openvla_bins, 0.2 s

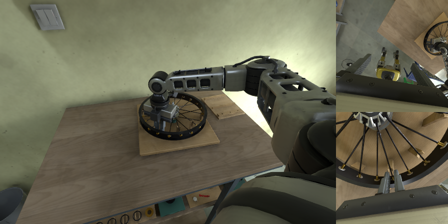R -34 71 603, -3 80 60, 91 28 -32, 12. L -265 -102 127, 0 78 63, 77 -40 49, 110. Base. Head -39 39. Camera 510, 0 -78 -63

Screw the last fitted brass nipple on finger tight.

127 127 128 102 170 91 45 128 128 128 128 128 128 255 128 128 128 128 128
